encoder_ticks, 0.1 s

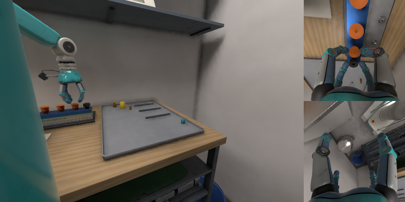R joints 85 54 -69 104 -83 92 158, 447 -181 1043, 0 0 -100, 0 100 0, 126, tips 0 -73 123, 72 0 123, 0 72 123, -72 0 123. L joints 64 130 -97 101 115 -61 -81, 193 677 990, 2 -1 -100, -54 84 -2, 39, tips 0 26 123, 26 0 123, 0 -27 123, -27 0 123. Torso joints 475. Base. Head 50 15. Camera 136 71 1118, 62 74 -26, 77 -64 0
3020,2657,1260,3226,1098,3096,3844,126,0,-73,123,72,0,123,0,72,123,-72,0,123,2775,3525,944,3203,3353,1356,1131,39,0,26,123,26,0,123,0,-27,123,-27,0,123,475,0,0,2048,2616,2219

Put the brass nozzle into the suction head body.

3020,2656,1259,3225,1098,3096,3843,126,0,-73,123,72,0,123,0,72,123,-72,0,123,2788,3496,996,3173,3347,1295,1096,41,0,27,123,27,0,123,0,-27,122,-27,0,123,475,0,0,2048,2616,2219
